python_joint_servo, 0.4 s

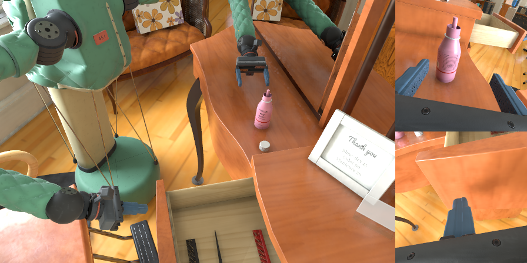R joints 57 98 -73 113 144 -27 113, 656 -568 59, 64 58 -50, 67 -74 0, 0. L joints 88 54 -101 116 -64 2 -33, 775 60 116, 44 -88 -21, -89 -45 0, 95. Torso joints 648. Camera 989 -932 841, -29 64 -71, 91 42 1
right.servo_j([0.992, 1.713, -1.270, 1.970, 2.515, -0.479, 1.973])
right.gripper.move(0.000)
left.servo_j([1.540, 0.946, -1.755, 2.026, -1.111, 0.028, -0.577])
left.gripper.move(0.095)
torso.move(0.648)

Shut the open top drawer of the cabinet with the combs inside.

right.servo_j([0.988, 1.680, -1.263, 1.964, 2.466, -0.461, 2.019])
left.servo_j([1.515, 0.946, -1.739, 2.022, -1.114, 0.032, -0.588])
torso.move(0.655)
